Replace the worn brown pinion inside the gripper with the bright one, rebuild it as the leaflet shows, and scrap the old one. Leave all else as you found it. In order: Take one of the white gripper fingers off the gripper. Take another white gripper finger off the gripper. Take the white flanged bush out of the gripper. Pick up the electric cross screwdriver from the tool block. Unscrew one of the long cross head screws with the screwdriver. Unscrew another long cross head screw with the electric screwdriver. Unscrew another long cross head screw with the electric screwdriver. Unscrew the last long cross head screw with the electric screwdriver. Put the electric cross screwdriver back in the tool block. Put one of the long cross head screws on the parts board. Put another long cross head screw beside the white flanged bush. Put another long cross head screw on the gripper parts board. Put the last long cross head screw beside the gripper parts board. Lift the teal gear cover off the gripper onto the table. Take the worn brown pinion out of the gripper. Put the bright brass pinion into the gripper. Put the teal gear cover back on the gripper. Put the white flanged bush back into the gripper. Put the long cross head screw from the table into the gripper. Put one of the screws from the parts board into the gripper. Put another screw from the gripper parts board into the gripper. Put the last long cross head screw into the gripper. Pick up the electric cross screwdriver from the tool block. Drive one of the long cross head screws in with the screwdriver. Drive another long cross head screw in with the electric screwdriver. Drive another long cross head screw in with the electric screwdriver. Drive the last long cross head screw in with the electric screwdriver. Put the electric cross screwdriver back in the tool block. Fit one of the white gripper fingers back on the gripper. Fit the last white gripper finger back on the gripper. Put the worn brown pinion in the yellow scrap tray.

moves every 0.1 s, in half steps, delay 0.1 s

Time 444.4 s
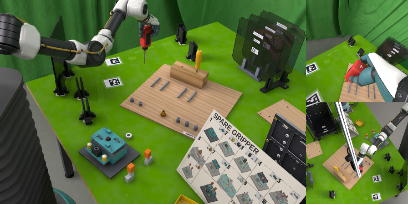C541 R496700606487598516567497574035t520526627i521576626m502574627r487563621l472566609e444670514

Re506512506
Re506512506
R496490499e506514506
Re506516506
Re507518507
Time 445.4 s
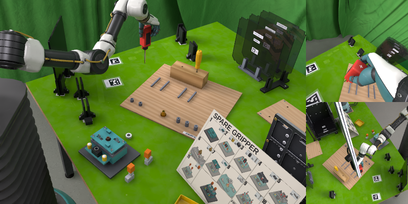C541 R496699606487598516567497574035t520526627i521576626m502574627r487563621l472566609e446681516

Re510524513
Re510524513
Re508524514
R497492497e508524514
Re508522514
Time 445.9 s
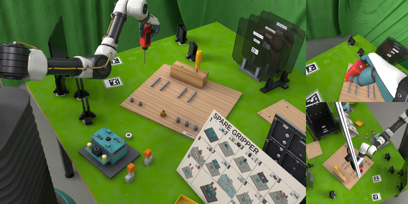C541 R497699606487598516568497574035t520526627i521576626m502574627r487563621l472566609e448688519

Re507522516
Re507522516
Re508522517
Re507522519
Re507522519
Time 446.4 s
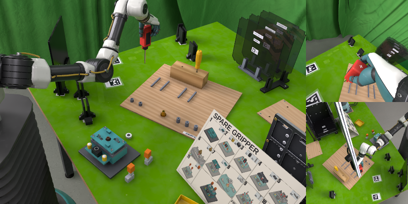C541 R497699606487598516568497574035t520526627i521576626m502574627r487563621l472566609e449695522

Re507522519
Re505522520
Re505520520
Re505520520
Re504518521
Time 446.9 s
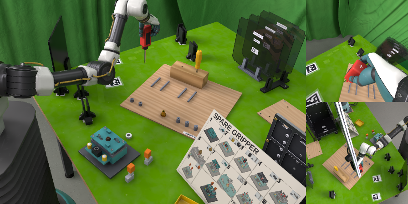C541 R497699606487598516567497574035t520526627i521576626m502574627r487563621l472566609e450701527

Re504520521
Re502518523
Re502518523
Re502516523
Re501516524
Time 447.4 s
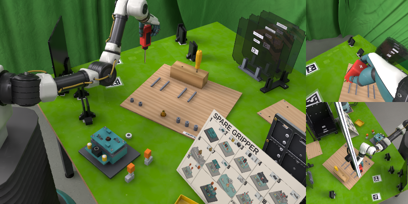C541 R497699606487598516568497574035t520526627i521576626m502574627r487563621l472566609e451706533

R497496497e501516524
Re499516525
Re500512523
Re500510520
Re498506516
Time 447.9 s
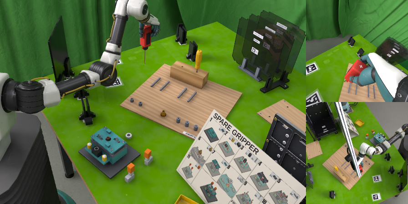C541 R497699606487598516567497574035t520526627i521576626m502574627r487563621l472566609e451711539

Re498506513
R497496497e500504511
Re500506508
hold
R497498497t503548478m503477492r499499499
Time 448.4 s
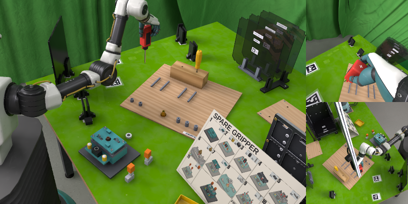C541 R497699606487598516567497574035t520526627i521576626m502574627r487563621l472566609e451712542

R497498497e500502503
R497498497t501549477m502479492r500501501
hold
hold
hold
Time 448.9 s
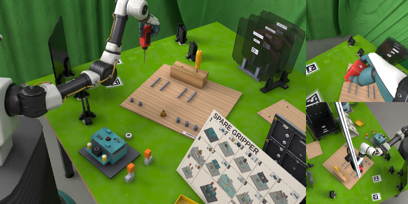C541 R497699606487598516567497574035t521526627i522576626m504574627r487563622l472566609e450713543

hold
E499499
E487489
E464469
E443452
E439448
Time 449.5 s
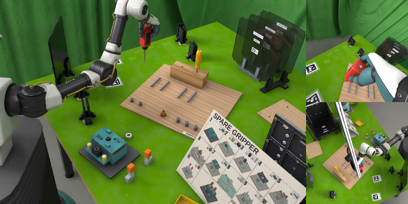C541 R497699606487598516567497574035t521526627i522576626m504574627r487563622l472566609e451713543

E457463
hold
hold
hold
hold
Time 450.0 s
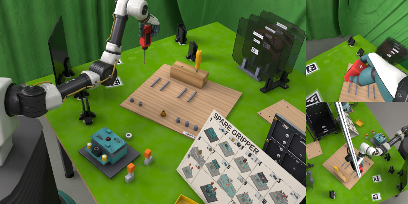C541 R497699606487598516567497574035t521526627i522576626m504574627r487563622l472566609e451713543

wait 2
B501499500
B507494499
B516484498
B526474498
B531468497
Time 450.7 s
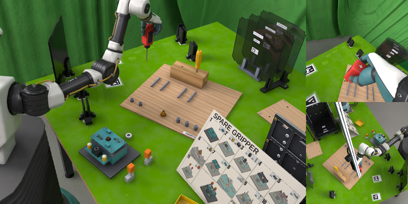C541 R501698609487598516568497573035t521526627i522576626m504574627r487563622l472566609e454713545

B531469497
B525475498
B515485498
hold
Rt502549478
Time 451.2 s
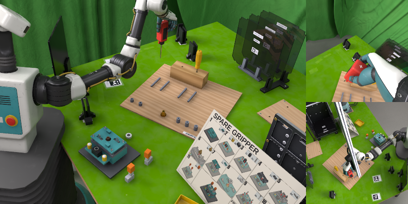C541 R518700621487598516568498573035t521526627i522576626m504574627r487563622l472566609e470713557

hold
hold
hold
hold
hold
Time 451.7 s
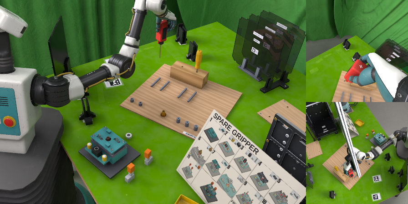C541 R517700620487598516568497573035t521526627i522576626m504574627r487563622l472566609e470713557

hold
R506494494
R518496492
R535496488
R543494486
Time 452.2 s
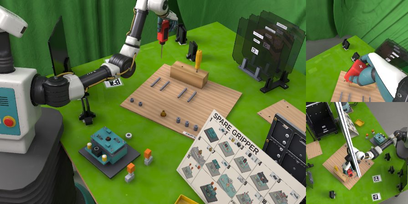C541 R519700619487598516568497573035t521526627i522576626m504574627r487563622l472566609e470712557

R547494483
R544494484
R544494484
R546494485
R546494485501502498500
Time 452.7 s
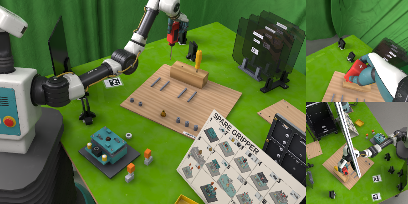C541 R531700616486598516568498573035t521526627i522576626m504574627r487563622l472566609e473705554

R545494487
R545498487
R543502486
R533502487
R522500490
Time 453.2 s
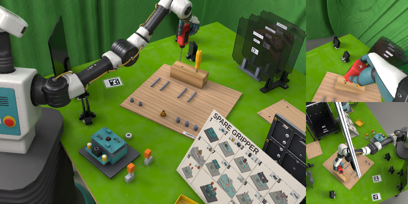C541 R545701614487598516569497573035t521526627i522576626m504574627r487563622l472566609e474693553

hold
R498494496
hold
hold
hold
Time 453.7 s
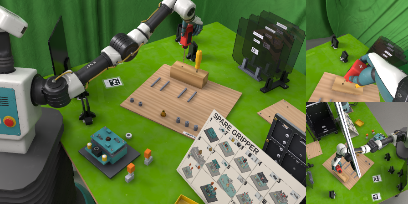C541 R548701613487598516569497573035t521526627i522576626m504574627r487563622l472566609e474685551

hold
R492498493
R491500492
R492506491
R489508496498502499500
R492508498497502501500
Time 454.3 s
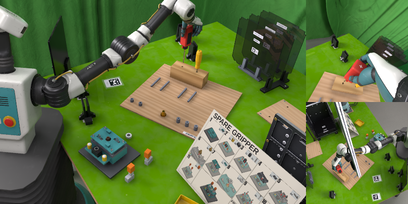C541 R547702613487598516569497572035t521526627i522576626m504574627r487563622l472566609e474689551

R493506496
R493502492
R493502492
R494498494500502500500
hold
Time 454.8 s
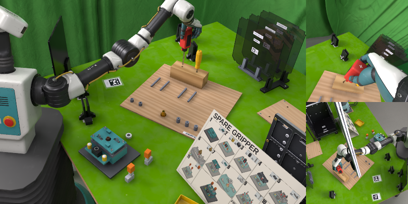C541 R547705613487598515569498572034t521526627i522576626m504574627r487563622l472566609e475693552

R493494496
hold
R494496494
hold
hold
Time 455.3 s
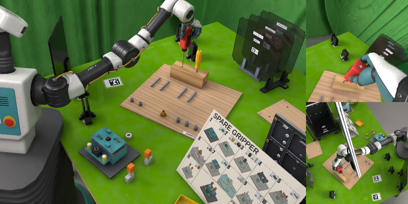C541 R547705613487598515570498571034t521526627i522576626m504574627r487563622l472566609e475693552

R494498494
R494502494
R494506494
R494506494
R496508495
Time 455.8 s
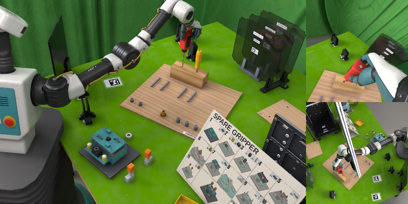C541 R547706612487598515570498571034t521526627i522576626m504574627r487563622l472566609e475696551

R495506497
R495506497
R493506496
R493506496
R494508494
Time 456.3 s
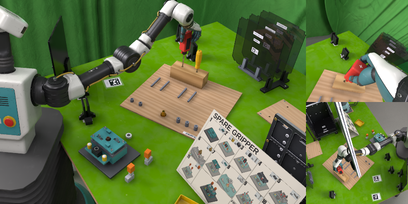C541 R547709612487598515570498571034t521526627i522576626m504574627r487563622l472566609e476700551

R496506495
R495506497
R495506497
R496506495
R496506495
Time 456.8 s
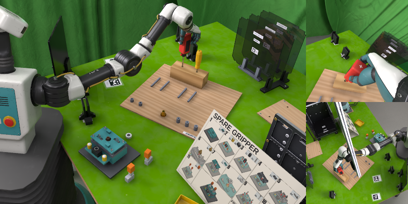C541 R546713613487598515570498571034t521526627i522576626m504574627r487563622l472566609e477704550

R495506497
R497506498
R497506498
R495506497
R495504497
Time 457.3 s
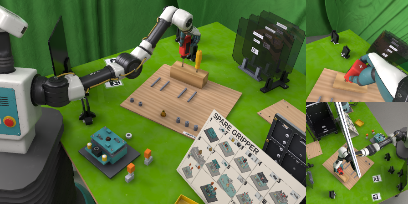C541 R547716613487598515570498571034t521526627i522576626m504574627r487563622l472566609e478707549

R495506497
R496506495
R494506494
R496506495
R496508495
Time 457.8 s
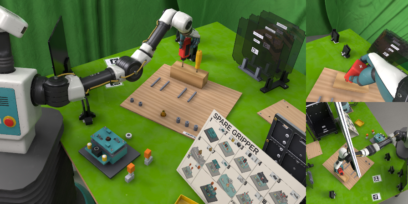C541 R546719613487598515570498571034t521526627i521576626m504574627r487563622l472566609e478710548

R496508495
R496506495
R498504496
R498506496
R495508497
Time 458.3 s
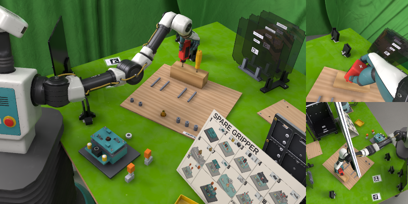C541 R547722612487598515570498571034t521526627i522576626m504574627r487563622l472566609e479713546

R495506497
R495506497
R497494498
hold
Rt499548477
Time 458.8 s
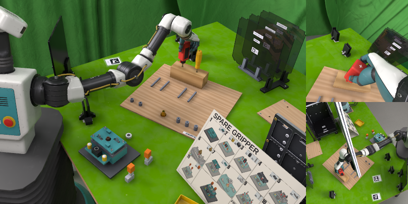C541 R546723612487598515570498571034t522526627i521576626m504573627r487563622l472566609e479714545

hold
hold
hold
R496496495t499533489i500482497m500486496
Rt500508498i500496499m500496499
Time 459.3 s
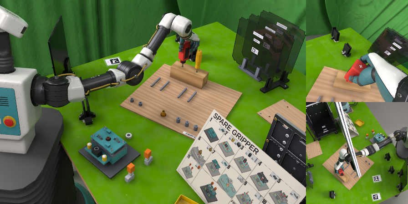C541 R546723613487598515570498571034t522526627i521576626m504574627r487563622l472566609e479714546

Rt500498500i500501500m500501500r500502500l500502500
Rt500497500i500503500m501503500r500504500l500504500
R497496498t499493499i500506500m500506499r500509500l500509500
Rt496479497i500519499m501514499r500518500l499519500
Rt495475497i499521500m500520499r500525500l499523499
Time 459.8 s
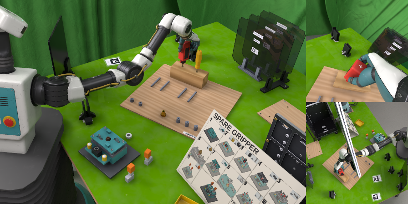C541 R546723613487598515570498571046t521519626i522582626m504579626r487570622l472573609e479714546

Rt495483498i499513499m500512499l501517498
Rt497495499i500500499m500504499
Rt498501500i500494499l501502499
Ri500495500
hold
hold
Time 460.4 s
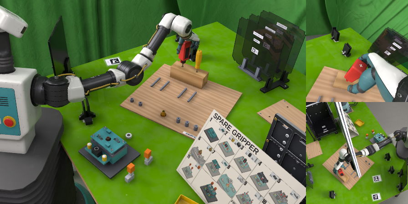C541 R546723613487598515570498571078t515501624i521593625m504593625r487593622l473592608e479714546

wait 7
R496498495
hold
R496496495
hold
hold
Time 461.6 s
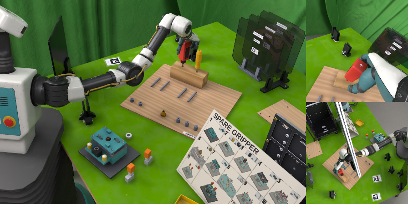C541 R546723612487598515570498571077t515501624i521592625m504593625r487593622l473592608e480715545

hold
R494488499
R494478499
R495466497
R498460496
R498458496
